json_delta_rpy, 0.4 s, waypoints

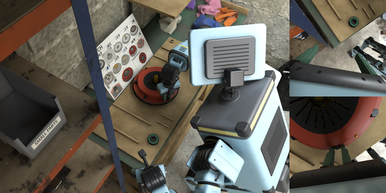R 429 -17 72, 0 0 -100, -53 -85 0, 21. L 289 398 154, 33 -35 -88, -72 -70 0, 110. Base. Camera 89 724 1237, 31 -48 -82, -84 -55 0

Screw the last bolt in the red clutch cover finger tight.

{"right": {"position": {"x": -1.7, "y": -3.4, "z": 0.2}, "rotation": {"roll": 0.0, "pitch": -0.1, "yaw": 30.2}}, "left": {"position": {"x": -0.1, "y": -0.1, "z": 0.2}}}
